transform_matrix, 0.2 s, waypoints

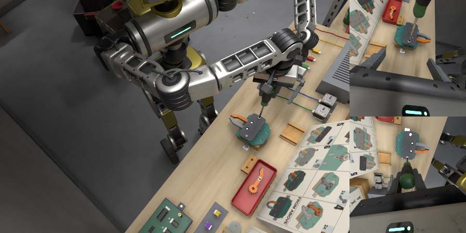R 392 141 229, -2 0 -100, -75 -66 1, 29. L 363 224 119, 26 -72 -65, -94 -34 0, 110. Base. Camera 661 -258 881, -49 14 -86, 50 85 -15
right matrix: 0.664 -0.748 -0.015 0.392 -0.748 -0.664 0.004 0.141 -0.013 0.009 -1.000 0.229; gripper: 0.029
left matrix: 0.222 -0.939 0.261 0.363 -0.609 -0.343 -0.715 0.224 0.761 0.000 -0.648 0.119; gripper: 0.110
base: 0.000 0.000 0.000

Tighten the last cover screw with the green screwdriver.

right matrix: 0.192 -0.981 -0.015 0.393 -0.981 -0.192 0.003 0.141 -0.006 0.014 -1.000 0.224; gripper: 0.000
left matrix: 0.222 -0.939 0.261 0.364 -0.609 -0.343 -0.715 0.225 0.761 0.000 -0.648 0.119
